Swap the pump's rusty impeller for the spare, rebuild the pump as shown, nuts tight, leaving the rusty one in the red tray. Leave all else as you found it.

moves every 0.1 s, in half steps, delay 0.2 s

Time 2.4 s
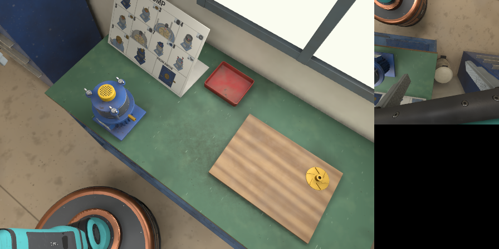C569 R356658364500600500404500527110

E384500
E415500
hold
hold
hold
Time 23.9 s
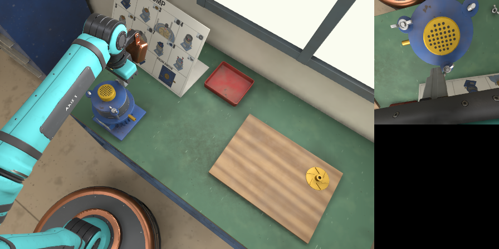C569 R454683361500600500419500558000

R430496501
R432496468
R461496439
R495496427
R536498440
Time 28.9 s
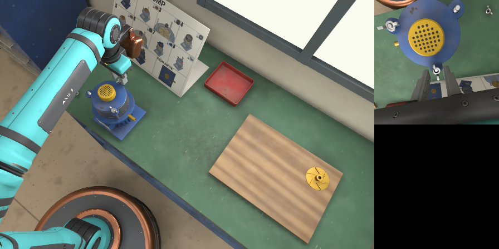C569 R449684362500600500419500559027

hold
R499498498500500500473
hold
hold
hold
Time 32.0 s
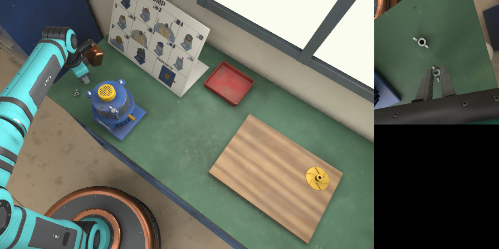C569 R403725385500600500437500578015

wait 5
R501498498
hold
hold
R501498498500500500514
R501498498500500500510
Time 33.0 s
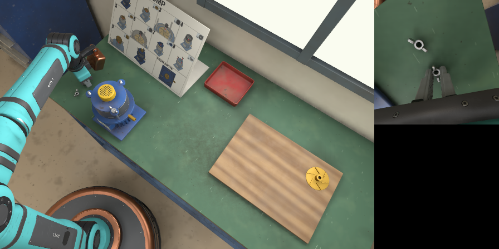C569 R403729385500600500437500578015

hold
hold
R501484498
R501458498
R504424495
R505392491500502500500
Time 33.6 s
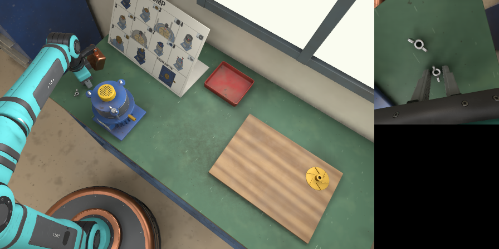C569 R403728385500600500437500578025

R511374483
R518366474500504500500
R528368461500504500475
R537372450500504500500
R546380437500504500500
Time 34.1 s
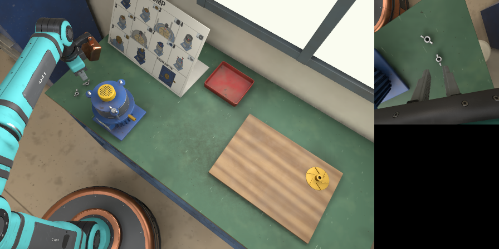C569 R405707383500600500438500579024

R554392426
R561404416498504499500
R568416406
R572428399498504499500
R577440395
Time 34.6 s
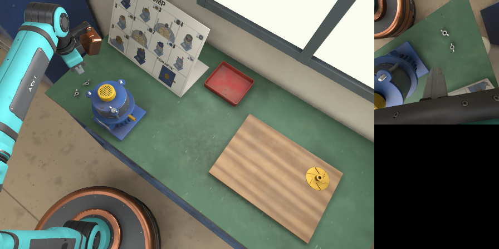C569 R415684369500600500441499580000

R579452392500504500500
R582464389
R584478386
R583492385500504497500
R576508395
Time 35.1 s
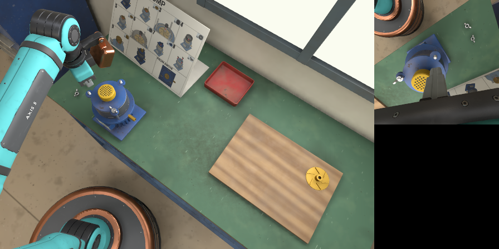C569 R429674351499600501442499582000

R563524412
R545526438498502499500
R525520466
R511510483
hold
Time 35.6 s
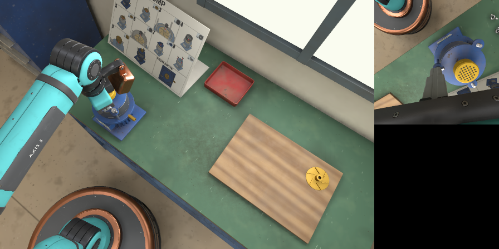C569 R444676331500600501444499583000

hold
hold
R499518497
R501536496
R506540494
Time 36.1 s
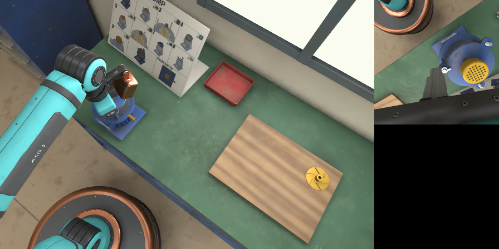C569 R445678330500600500444500583000

R517530497
R535514509
R547504527
R534500549
R511498565
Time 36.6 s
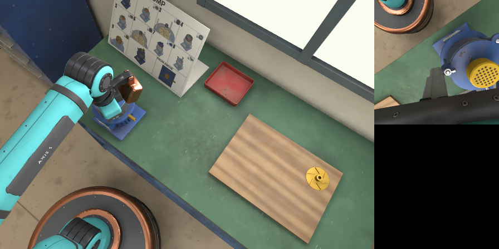C569 R448683330500600500444500583000

R473498559
R443496541
R430498504
R434498470
R461498440
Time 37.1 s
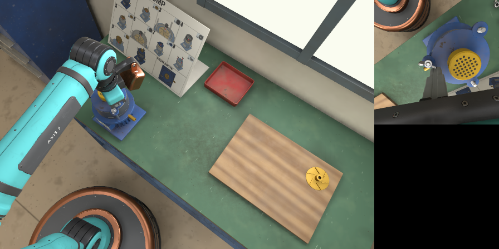C569 R447683340500600500444500583000

R493496428
R532498437
R558496460
R567498497
R561498531
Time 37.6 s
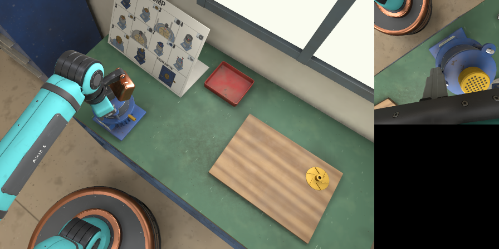C569 R443683330500600501444500583000

R533498558
R502498569
R463498555
R438496531
R431498492
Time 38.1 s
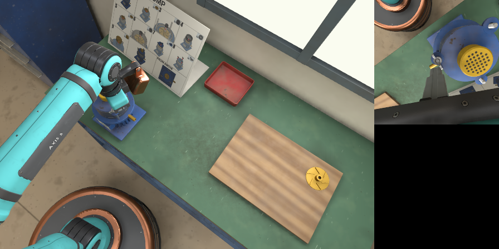C569 R450683339500600500444500583000

R439496459
R469498436
R503496427
R541498446
R565498469
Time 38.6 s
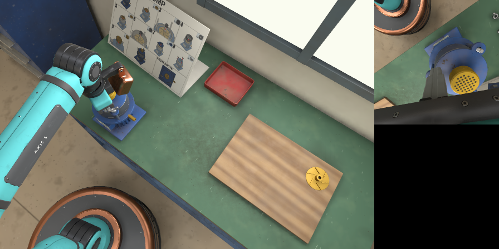C569 R441683333500600500444500583000

R568498510
R554498541
R523498563
R487498566
R453496548
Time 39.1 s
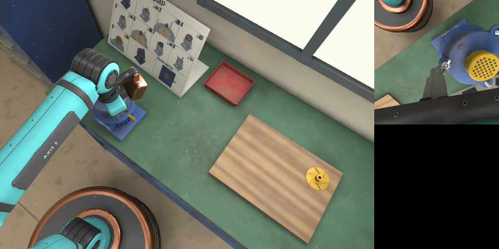C569 R451683335499600500444500583000

R433496520
R433496481
R448498448
R481498432
R516496429
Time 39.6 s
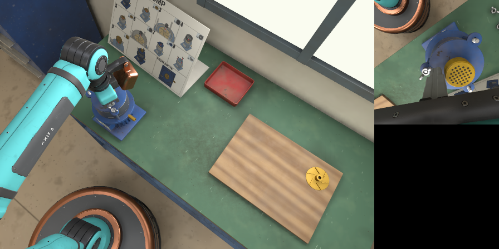C569 R442683338500600500444500583000

R550498451
R568498481
R563498521
R548498551
R511498565
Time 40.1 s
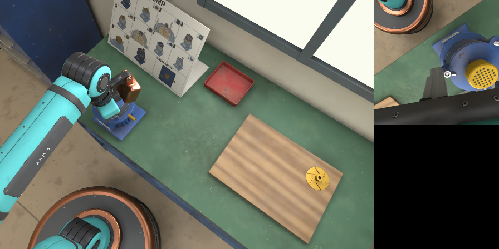C569 R448683330500600500444499583000

R476498564
R444496540
R428498510
R440496472
R462498446
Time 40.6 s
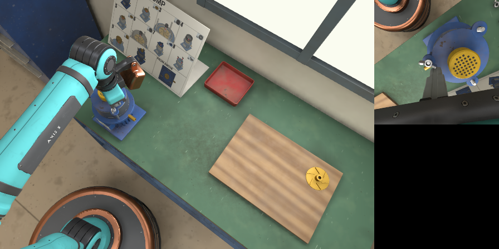C569 R447683340500600499444500583000

R483498450
R494498469
hold
hold
hold
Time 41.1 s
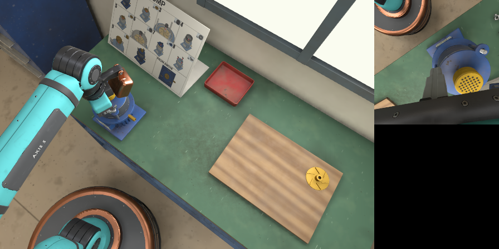C569 R441683333500600500444500583000

hold
hold
R498498496
hold
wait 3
R499488502
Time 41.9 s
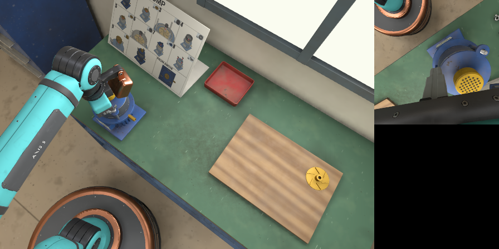C569 R440683333500600500444500583000

R499480504500498500500
R507476504500488500500
R512480503500476500527
R519488501500466500500
R522492501500462500500
R522496502501460498500
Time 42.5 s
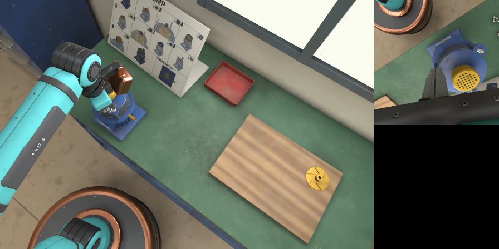C569 R442680334500600500438500579022

R521500503501462499500
R516512502500472500500
R510524499
R503530498
R500524497
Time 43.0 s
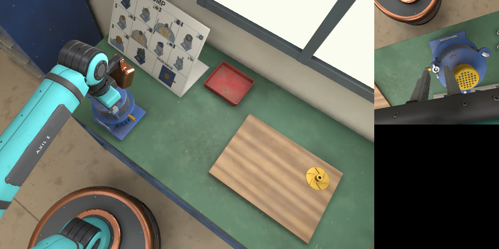C569 R445680335500600500422500562027

R499514498
R499508498
hold
hold
hold
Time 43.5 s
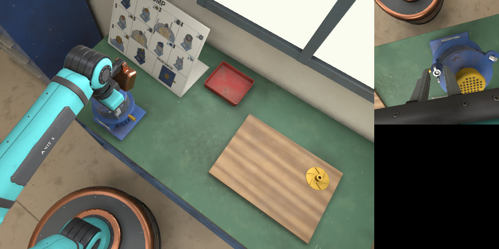C569 R446684335500600500420500560027

R499498498502500499473
hold
hold
hold
R499488498
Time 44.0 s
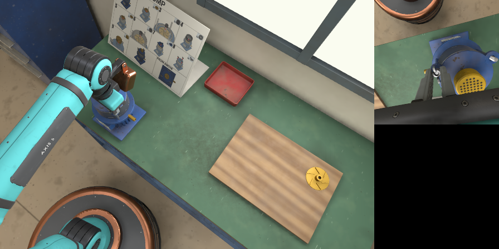C569 R446685335500600500420500560015

R499470498
R499464498
R500472497
hold
hold
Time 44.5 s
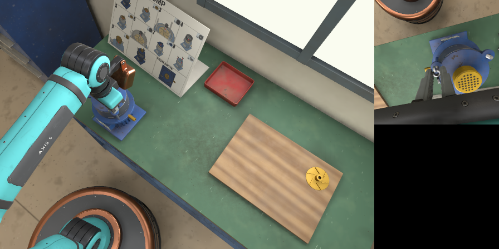C569 R446680335500600500420500560015

hold
hold
R491472514
R482448533
R466438565
R456446591
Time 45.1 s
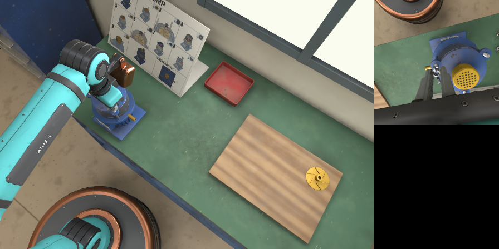C569 R445677337501600500420500560015

R446466611
R441486622
R439506626
R439522626501498502500
R441540622
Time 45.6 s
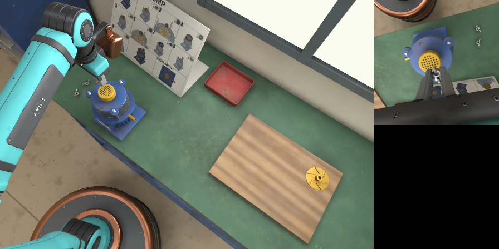C569 R435671358501600500420501560015

R443554615
R448570608
R450582601
R455596590
R462606580
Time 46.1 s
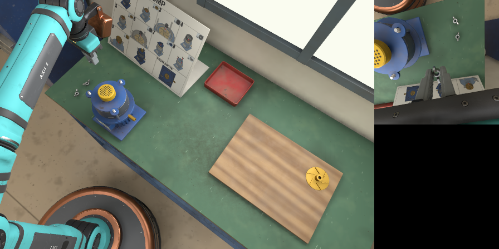C569 R424682381501600500419501559015

R469618565
R475626553501498502500
R480632540
R486634528
R492628516
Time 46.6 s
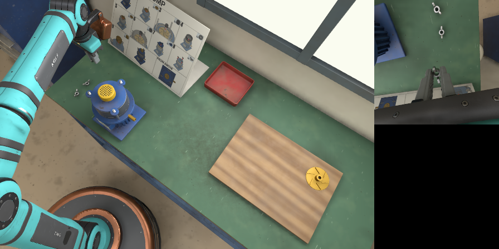C569 R417706395500600500419500559015

R496614508
R497586502
R500558500
R500530497
hold
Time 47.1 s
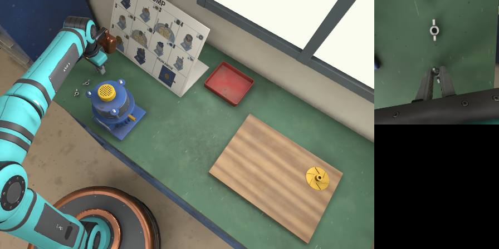C569 R416726398500600500419500559015

hold
hold
hold
R500498500500500500515
R500498500500500500510
hold
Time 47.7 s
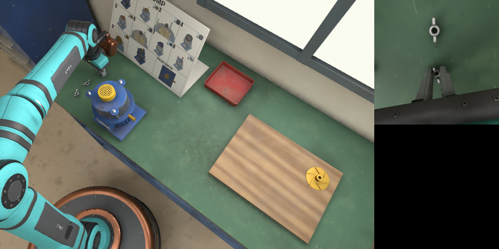C569 R416729398500600500419500559015

hold
R500482497500498500500
R500456497500496500500
R503422493500482500500
R505390487500464500500
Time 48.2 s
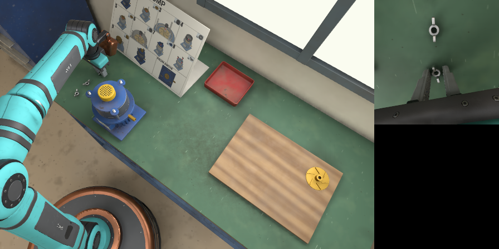C569 R416727398500600500418500558025

R510372476500444500500
R518364461500434500500
R526370445500430500540
R534378427500430500540
R540390412500430500533
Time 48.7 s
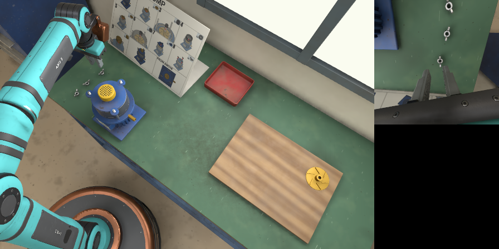C569 R418706394500600500405500531026

R546402401500430500500
R551416390500430500500
R553426383500430500500
R556438378498430500500
R557446376499430498500
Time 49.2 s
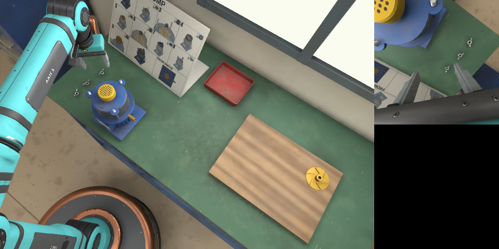C569 R427686376500600501402500482069

R554456383499434497500
R550466395500442500500
R536476421498456499500
R522486454
R509494479
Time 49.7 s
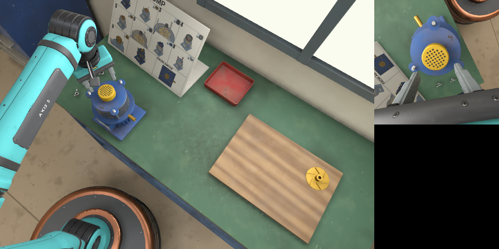C569 R438676351499600501421500438069

hold
R500498497500500500500
hold
R498502499
R500518497
R500536497
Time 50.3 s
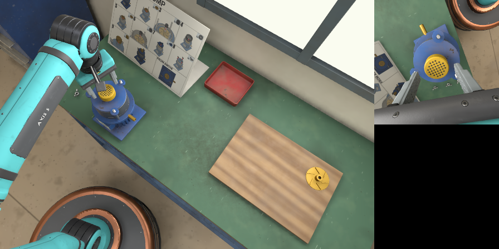C569 R439675349500600500424500435069

R500544497
R498540499
R498526499
R498512499
hold
